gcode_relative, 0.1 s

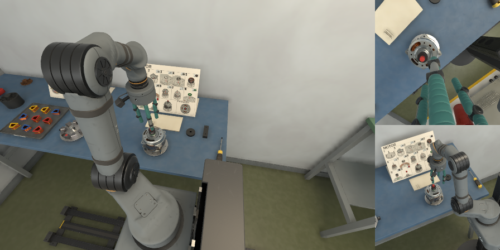R 208 -368 262, -1 -1 -100, -100 -2 1, 64. Base. Camera -46 92 816, 12 -64 -76, -98 -18 0

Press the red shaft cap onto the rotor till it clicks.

M2
